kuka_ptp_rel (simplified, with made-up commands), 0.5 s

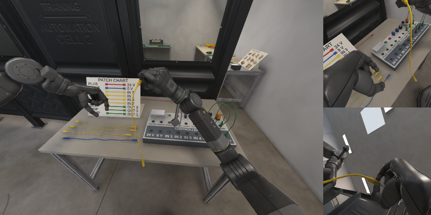R joints 51 13 -34 96 -39 32 71, 487 81 1227, 43 90 6, -44 15 88, 0, tips 17 35 106, 19 56 108, 6 45 63, -10 43 56, -22 42 51. L joints 93 68 -68 102 109 -73 11, 452 251 1101, -18 -29 -94, -85 53 0, 17, tips 15 -25 124, 15 -69 125, 6 -44 74, -10 -40 66, -21 -39 60. Torso joints 279. Base. Head 0 34. Camera 106 2 1383, 79 0 -61, 0 -100 0

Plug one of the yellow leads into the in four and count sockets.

R: PTP_REL {A1 4.92, A2 -8.16, A3 5.59, A4 -13.60, A5 6.01, A6 19.75, A7 -10.57}
L: PTP_REL {A1 0.07, A2 -0.03, A3 0.00, A4 0.16, A5 -0.07, A6 -0.01, A7 0.20}
